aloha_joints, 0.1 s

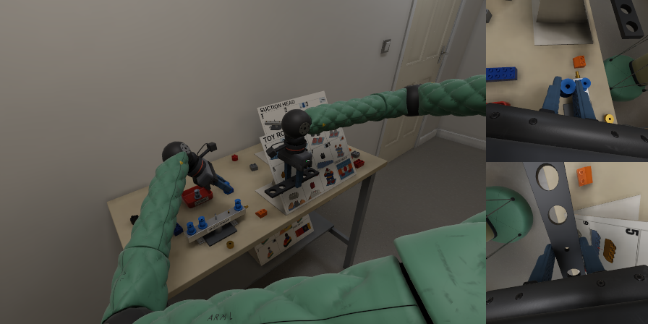R joints 66 36 -81 116 -110 93 -8, 645 -52 147, 0 0 -100, 100 -8 0, 39. L joints 49 37 -52 89 -82 84 -72, 791 126 136, -25 -63 -74, -93 37 0, 19. Torso joints 794. Base. Camera 183 506 660, 68 -52 -52, -63 -77 -6
[0.855, 0.644, -0.909, 1.557, -1.437, 1.473, -1.256, 0.17, 1.154, 0.632, -1.411, 2.024, -1.922, 1.629, -0.141, 0.36, 0.794, 0.000, 0.000, 0.000]

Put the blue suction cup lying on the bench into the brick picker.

[0.797, 0.719, -0.879, 1.670, -1.475, 1.377, -1.110, 0.00, 1.154, 0.632, -1.411, 2.022, -1.922, 1.629, -0.142, 0.00, 0.794, 0.000, 0.000, 0.000]
